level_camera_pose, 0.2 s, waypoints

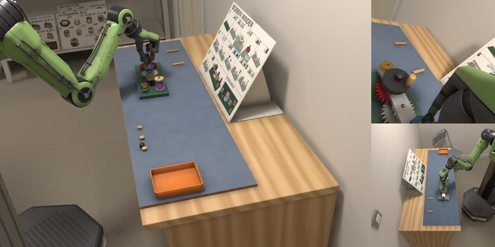R -180 659 1446, 1 100 0, 74 -1 68, 3, tips 15 33 124, 16 59 125, 7 44 63, -10 43 56. Base. Camera 780, -4 55 83, 100 6 0
R455665612501600500574499568003t500500500i500500500m500500500r500500500 B500500500

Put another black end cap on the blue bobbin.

R455665611500600500574500568000t501511497i501489496
